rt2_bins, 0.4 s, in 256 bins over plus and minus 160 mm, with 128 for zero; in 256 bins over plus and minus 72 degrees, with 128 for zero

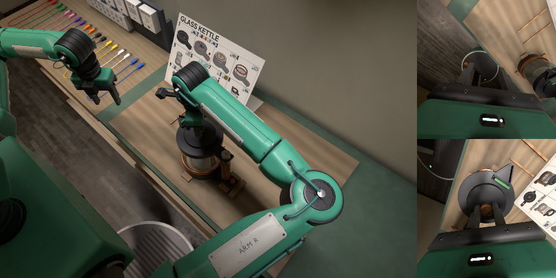R 507 -8 236, 0 0 -100, 79 61 0, 29. L 386 271 272, 0 -1 -100, 59 -81 1, 59. Base. Camera 217 -350 916, 35 37 -86, 65 -75 -6

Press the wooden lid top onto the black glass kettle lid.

0 128 128 126 128 128 128 202 128 128 128 128 128 128 118 128 128 128
